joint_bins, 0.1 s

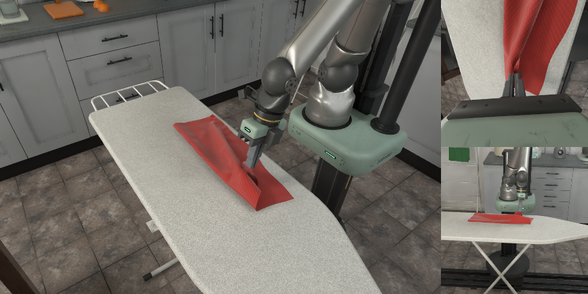R joints -67 17 -57 126 19 32 82, 457 101 967, 23 -2 -97, -97 -11 -23, 2. Torso joints 502. Base. Camera 852 531 1491, -44 -63 -64, -82 57 1

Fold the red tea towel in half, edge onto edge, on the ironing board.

100 126 107 130 114 122 158 6 128 128 128 128
